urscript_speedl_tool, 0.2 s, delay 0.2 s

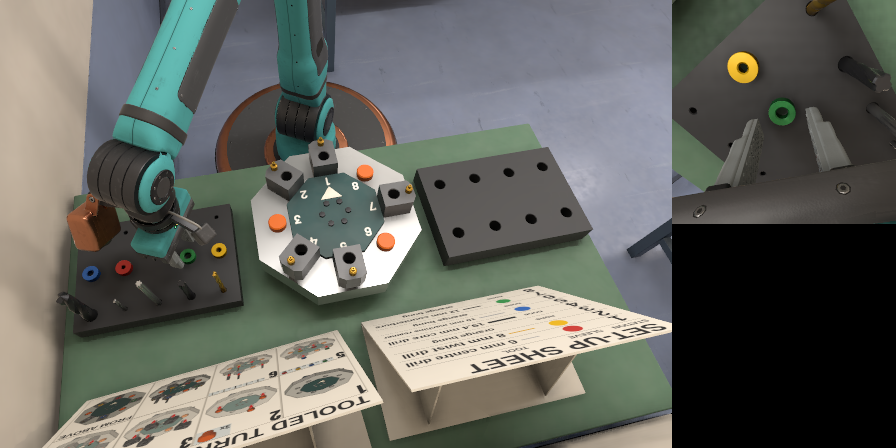R -251 708 324, 0 100 0, -22 0 -98, 41. Camera 777, 2 88 47, 100 -3 0

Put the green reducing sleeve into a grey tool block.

speedl(in_tool([-0.004, -0.003, 0.053, 0.00, 0.00, 0.00]), a=5)
rq_move(160)
